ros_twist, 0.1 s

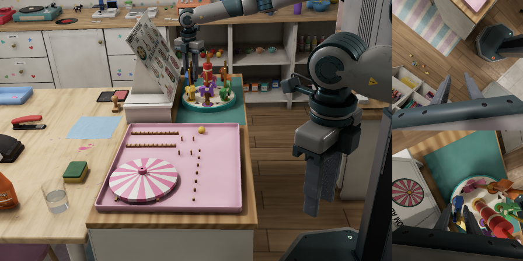R 522 -693 866, 0 1 -100, -76 65 1, 36. L 397 472 1095, 0 0 -100, -78 -63 0, 42. Base. Camera 647 1000 1570, -7 -86 -50, -99 11 -5

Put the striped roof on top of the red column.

right_twist: {linear: {x: 0.001, y: -0.001, z: 0.053}, angular: {x: 0.00, y: 0.00, z: 0.00}}
right_gripper: {position: 0.036}
left_twist: {linear: {x: 0.000, y: 0.000, z: 0.000}, angular: {x: 0.00, y: 0.00, z: 0.00}}
left_gripper: {position: 0.042}
cmd_vel: {linear: {x: 0.000, y: 0.000}, angular: {z: 0.00}}
